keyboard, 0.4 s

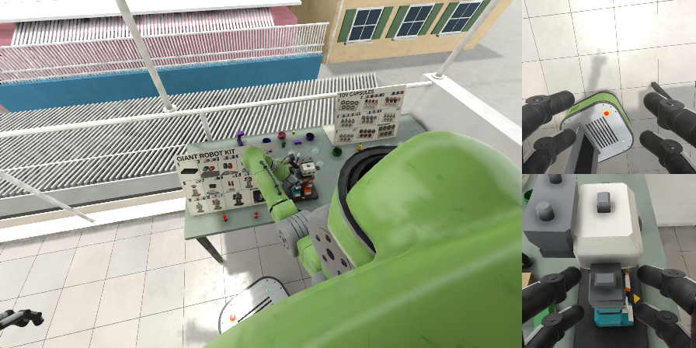R 160 690 475, 74 65 15, 20 0 -98, 45, tips 19 -30 146, 18 31 146, -18 30 146, -18 -30 146. L -592 619 -69, 1 100 0, -6 0 100, 57, tips 19 36 147, 18 -37 146, -18 -37 147, -18 36 147. Base. Camera 850, 0 82 58, 100 0 0

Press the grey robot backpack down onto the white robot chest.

R> a33 r28 s7
